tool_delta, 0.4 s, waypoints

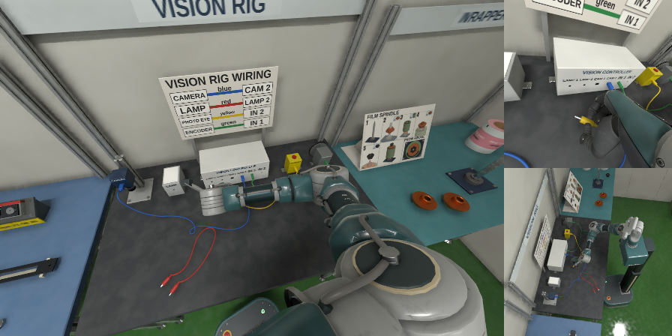R -140 643 365, -31 95 4, 40 9 91, 0, tips 18 35 106, 19 56 107, 7 44 64, -10 42 57, -22 41 52. Base. Camera 714, 0 77 64, 100 0 0

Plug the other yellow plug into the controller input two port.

R459499462508508524501t502515492i502487492m500501499r500500499l500500499 B500500500
